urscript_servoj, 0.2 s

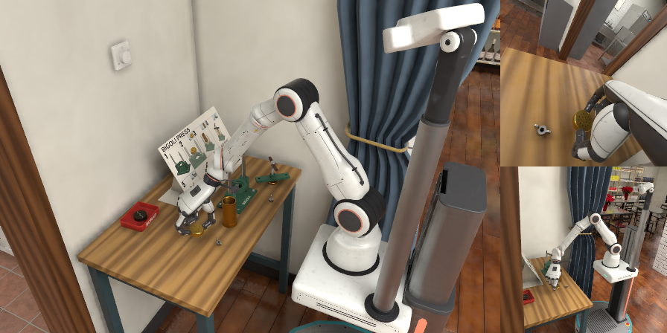R joints 13 34 109 50 47 -129, 613 13 878, -2 3 -100, 59 81 1, 26, tips 23 35 156, 23 101 160, 9 64 89, -14 61 79, -31 60 72. Torso joints 582. Base. Camera -30 911 1889, 36 -75 -55, -90 -43 0
servoj([0.2274, 0.5974, 1.9018, 0.8736, 0.8166, -2.2573])
rq_move(207)
set_thumb([0.023, 0.035, 0.156])
set_index([0.023, 0.101, 0.160])
set_middle([0.009, 0.064, 0.089])
set_ring([-0.014, 0.061, 0.079])
set_little([-0.031, 0.060, 0.072])
set_torso([0.582])
set_base([0.000, 0.000, 0.0000])

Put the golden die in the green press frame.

servoj([0.2281, 0.5608, 1.9058, 0.8353, 0.8358, -2.2200])
rq_move(235)
set_thumb([0.025, 0.053, 0.151])
set_index([0.026, 0.081, 0.152])
set_middle([0.009, 0.064, 0.088])
set_base([0.000, 0.000, 0.0002])
